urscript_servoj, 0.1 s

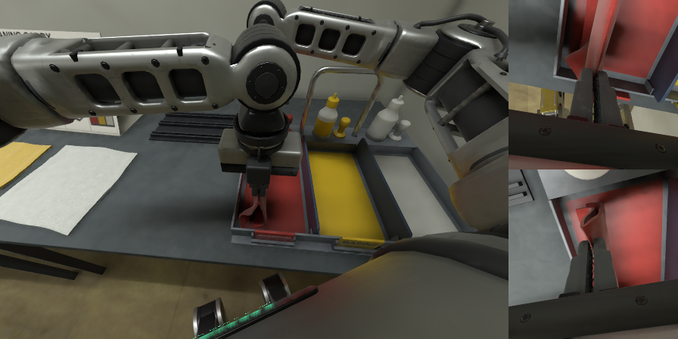R joints 94 41 -86 97 94 -96 81, 464 -179 940, 0 0 -100, -42 -91 0, 4. L joints 97 -3 -86 103 98 -92 82, 280 -96 940, 0 0 -100, -41 -91 0, 4. Torso joints 345. Base. Head -20 50. Camera 112 -26 1214, 60 -22 -77, -34 -94 0
servoj([1.6380, 0.7194, -1.4988, 1.6866, 1.6331, -1.6838, 1.4051]) # right
rq_move(246) # right
servoj([1.6985, -0.0573, -1.5051, 1.7980, 1.7074, -1.5973, 1.4339]) # left
rq_move(245) # left
set_torso([0.345])
set_base([0.000, 0.000, 0.0000])
set_head([-0.3479, 0.8730])

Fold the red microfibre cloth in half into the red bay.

servoj([1.5998, 0.7944, -1.5095, 1.7468, 1.6026, -1.6522, 1.3882]) # right
rq_move(248) # right
servoj([1.6684, -0.1214, -1.5435, 1.7629, 1.6683, -1.5662, 1.4583]) # left
rq_move(249) # left
set_base([0.000, 0.000, 0.0001])
